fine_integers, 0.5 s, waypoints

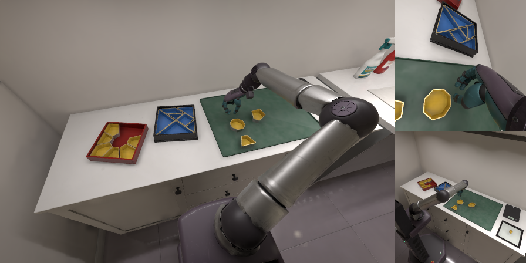R 549 -176 92, -9 -15 -98, 52 84 -17, 15, tips 15 32 124, 24 61 125, 6 62 125, -10 40 66, -22 39 60. Base. Camera 16 134 651, 62 -15 -77, -23 -97 0
54905,-17647,9205,-8472,-29661,2593,1460,1501,3191,12437,2374,6135,12542,611,6166,12541,-993,3991,6615,-2155,3878,5969,0,0,0

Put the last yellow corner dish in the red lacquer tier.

55595,-31754,7245,-4077,-30750,2826,1508,1498,3136,12443,2374,6130,12542,655,6248,12544,-997,4000,6623,-2110,3923,5930,1,6,0
